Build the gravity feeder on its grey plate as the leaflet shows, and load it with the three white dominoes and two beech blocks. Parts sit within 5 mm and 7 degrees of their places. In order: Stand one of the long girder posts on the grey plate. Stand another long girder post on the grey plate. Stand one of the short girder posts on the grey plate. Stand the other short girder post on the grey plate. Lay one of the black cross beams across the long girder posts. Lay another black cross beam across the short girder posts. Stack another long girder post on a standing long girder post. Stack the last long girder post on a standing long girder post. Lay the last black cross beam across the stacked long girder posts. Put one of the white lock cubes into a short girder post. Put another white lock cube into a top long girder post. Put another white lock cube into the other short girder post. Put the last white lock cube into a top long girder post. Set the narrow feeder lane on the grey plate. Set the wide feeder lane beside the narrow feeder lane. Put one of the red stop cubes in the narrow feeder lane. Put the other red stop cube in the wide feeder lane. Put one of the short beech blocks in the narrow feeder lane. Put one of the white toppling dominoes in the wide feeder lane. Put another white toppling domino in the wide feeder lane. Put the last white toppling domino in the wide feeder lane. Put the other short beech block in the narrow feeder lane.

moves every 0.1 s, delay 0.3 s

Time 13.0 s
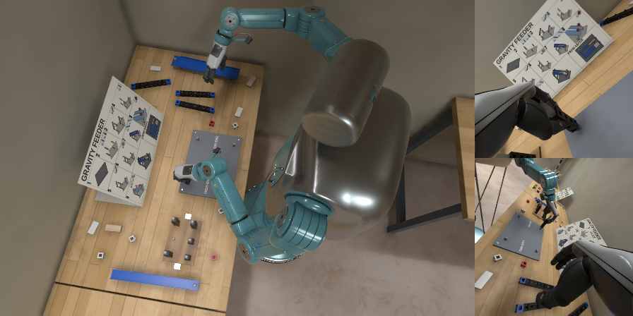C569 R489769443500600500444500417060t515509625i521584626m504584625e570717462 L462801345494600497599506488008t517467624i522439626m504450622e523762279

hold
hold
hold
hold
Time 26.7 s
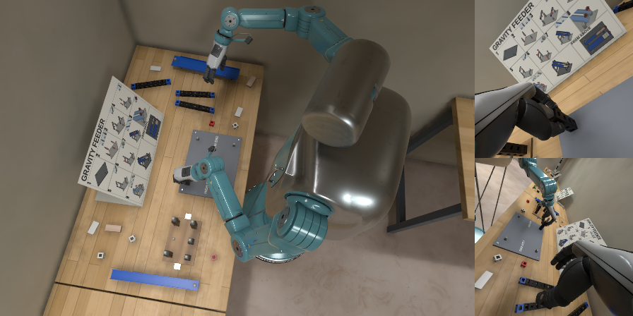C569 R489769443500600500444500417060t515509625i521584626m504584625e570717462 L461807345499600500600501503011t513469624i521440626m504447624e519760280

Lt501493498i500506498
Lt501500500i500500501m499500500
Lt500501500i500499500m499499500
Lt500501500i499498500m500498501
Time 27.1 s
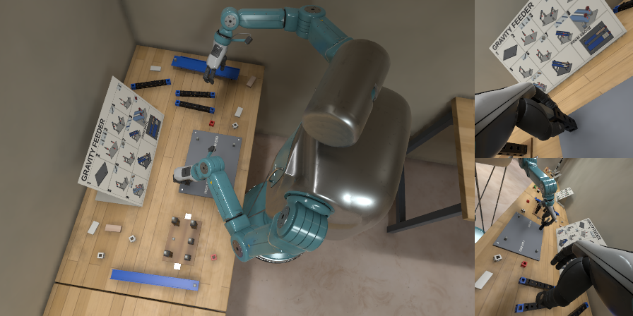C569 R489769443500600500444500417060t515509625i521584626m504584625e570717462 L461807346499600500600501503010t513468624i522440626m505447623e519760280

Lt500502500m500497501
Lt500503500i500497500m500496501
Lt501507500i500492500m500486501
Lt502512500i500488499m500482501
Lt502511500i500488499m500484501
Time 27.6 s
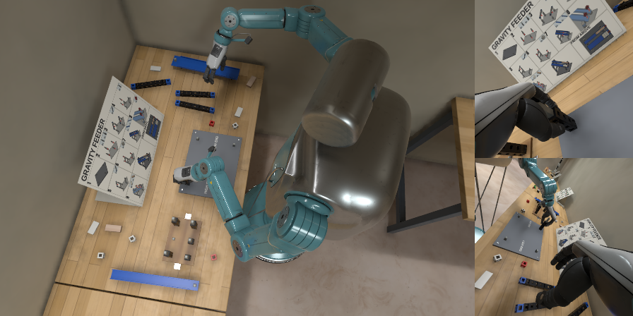C569 R489769443500600500444500417060t515509625i521584626m504584625e570717462 L461808345499600500600501503015t513471624i521437626m504445624e519760280

Lt501507500m500490501
Lm500495500
hold
Lt501500500
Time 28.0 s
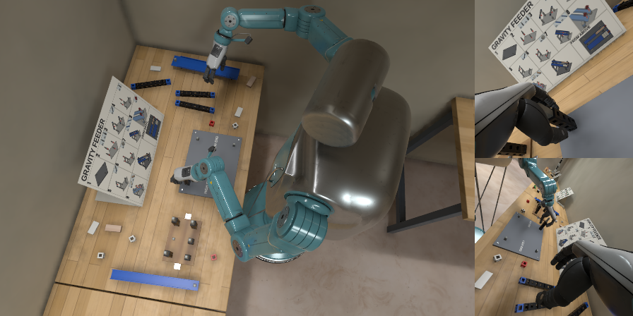C569 R489769443500600500444500417060t515509625i521584626m504584625e570717462 L461808345499600500600501502040t514481625i521426625m504427625e519760280

hold
L500497499
L501490499
L501481499
L500473500
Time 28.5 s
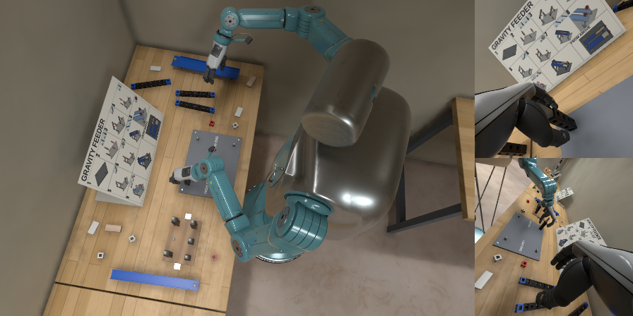C569 R489769443500600500444500417060t515509625i521584626m504584625e570717462 L461808345499600500600501502047t515484625i521422625m504423625e519760280

L499467500
L500465501
L500469501e490496503
L500476500
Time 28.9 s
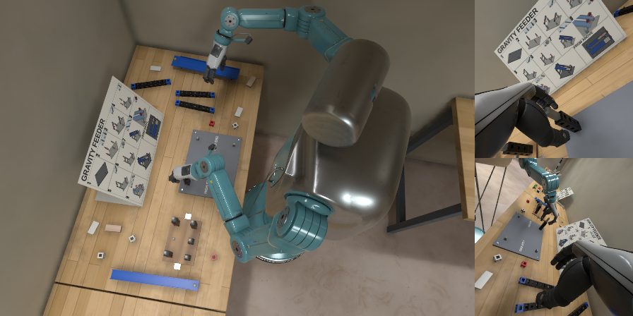C569 R489769443500600500444500417060t515509625i521584626m504584625e570717462 L461800345499600500600501502047t515484625i521422625m504423625e518760279

L500485499
L500493500
hold
hold
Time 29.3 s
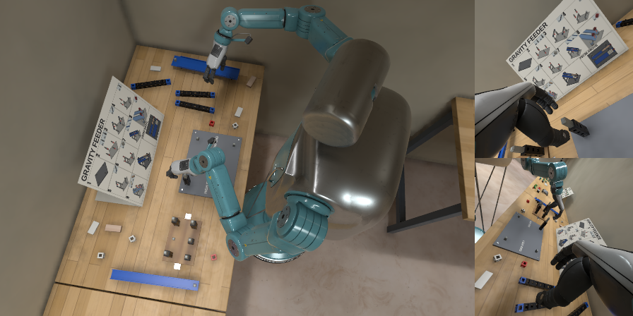C569 R489769443500600500444500417060t515509625i521584626m504584625e570717462 L461788345499600500600501502047t515484625i521422625m504423625e515759281

hold
L498500490
L496500478500502500500i500501500
L494499466500503500500
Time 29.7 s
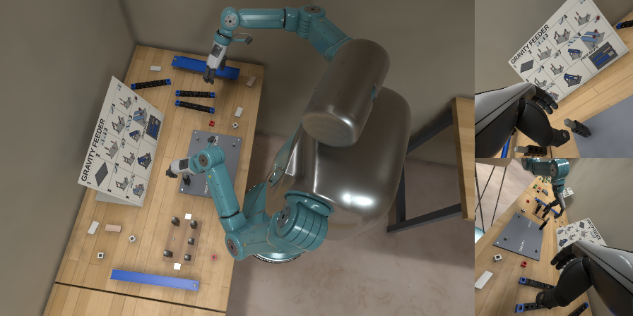C569 R489769443500600500444500417060t515509625i521584626m504584625e570717462 L461786345499600500600501502047t515484625i521422625m504423625e514758281

L493498458500504500500
L493498454500505500500
L493499452500505500500t500499500e504487451
L493499451500504499500m500501500
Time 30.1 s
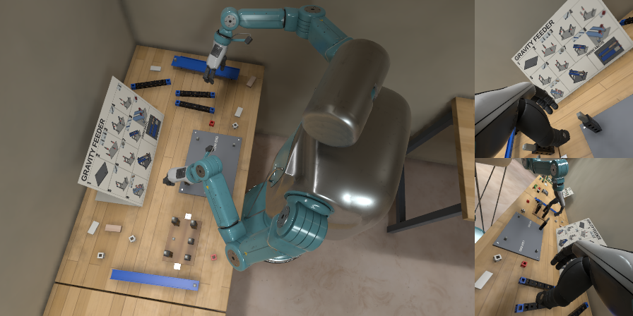C569 R489769443500600500444500417060t515509625i521584626m504584625e570717462 L459786335499600500600501500046t515484625i521423625m504423625e515758273

L494499450500504499500
L494498450500505500500
L494498451500505500500t500499500
L493497452500504500500
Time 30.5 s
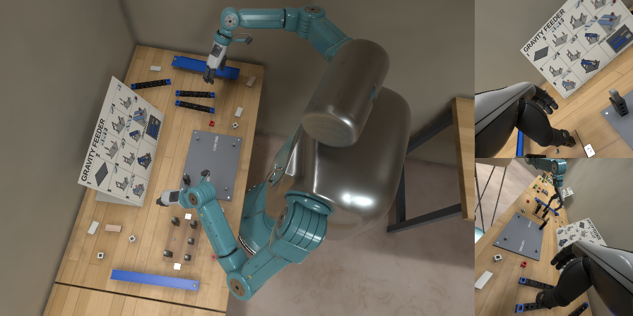C569 R489769443500600500444500417060t515509625i521584626m504584625e570717462 L455785315500600500600500493045t515483625i521423625m504423625e516753254

L493498453500504500500
L493502454
L494507456e510470472
L495508464
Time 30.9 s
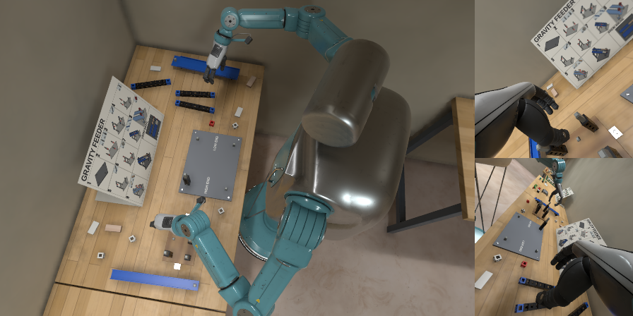C569 R489769443500600500444500417060t515509625i521584626m504584625e570717462 L452784295500600500599500486045t515483625i521423625m504423625e520743235

L495507474
L497504486
hold
hold
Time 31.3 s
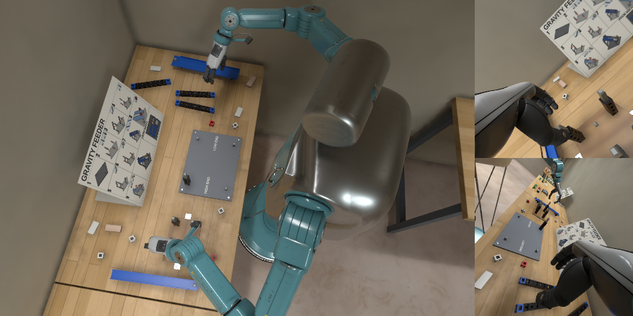C569 R489769443500600500444500417060t515509625i521584626m504584625e571717462 L449786278500600500599500484044t515483625i521423625m504423625e524731222

hold
L501505500i500501500
L502511500i499500500
L502518499499501500500t500495499i500503500m500501500
L501523499t500499500i500501500m500502500
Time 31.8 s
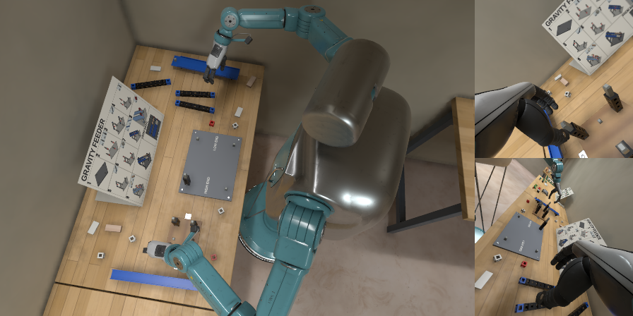C569 R489769443500600500444500417060t515509625i521584626m504584625e570717462 L448787276500600500599500485044t515483625i521423625m504423625e524729221

L500524499t500496500i500502500m500501500
L500523500t500501500i500501500
L500523500m500501500
L500522500
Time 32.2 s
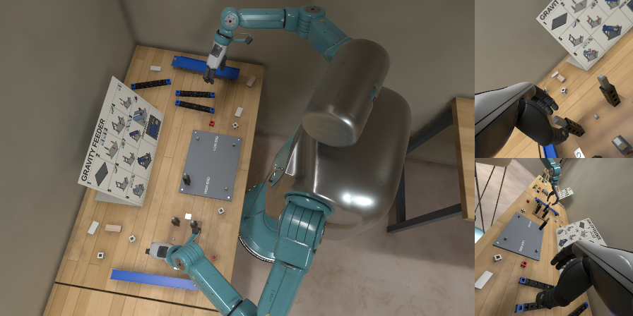C569 R489769443500600500444500417060t515509625i521584626m504584625e570717462 L449795275500600499599500484041t515480624i521425625m504425625e526732223

L501518500
L500512500
L500507500
hold
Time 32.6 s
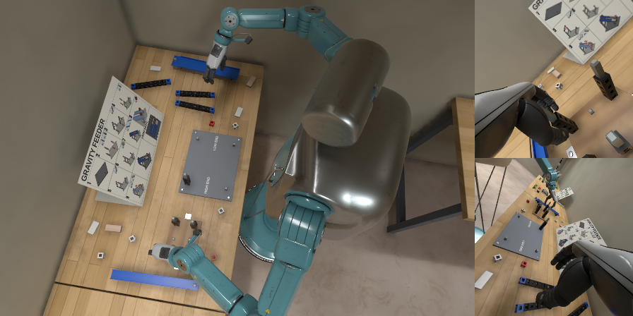C569 R489769443500600500444500417060t515509625i521584626m504584625e570717462 L449804275500600499599500484040t515481624i521426625m504426625e527737226

hold
Lt500498500i500503500m500502500
Lt500495500i500505500m500505500
hold
Lt500496500i500505500m500505500
